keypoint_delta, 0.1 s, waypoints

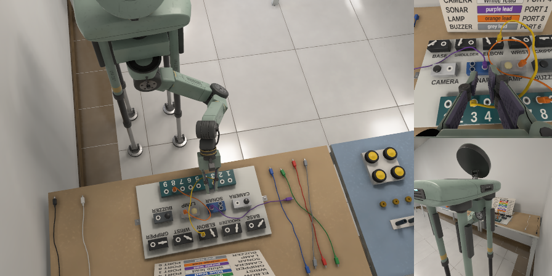R 97 1409 405, 12 73 -68, -99 2 -15, 20. Base. Camera 1533, 5 92 40, 100 -6 0

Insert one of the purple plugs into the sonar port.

R521461509503514517493522527 B500500500
